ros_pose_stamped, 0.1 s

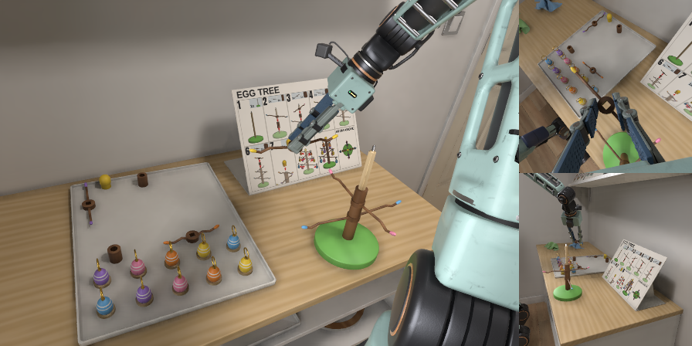R 501 -127 1046, 28 45 -85, 84 -54 0, 30. Base. Camera -60 279 1424, 72 -41 -57, -45 -89 7
pose: {position: {x: 0.5015, y: -0.1267, z: 1.0457}, orientation: {x: -0.842, y: -0.462, z: -0.242, w: 0.135}}
gripper: {position: 0.0301}
base: {forward: 0.0000, left: 0.0000, turn_left: 0.000}

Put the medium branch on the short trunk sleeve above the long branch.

pose: {position: {x: 0.4750, y: -0.1684, z: 1.0677}, orientation: {x: -0.842, y: -0.463, z: -0.239, w: 0.139}}
gripper: {position: 0.0190}
base: {forward: -0.0001, left: 0.0000, turn_left: 0.000}
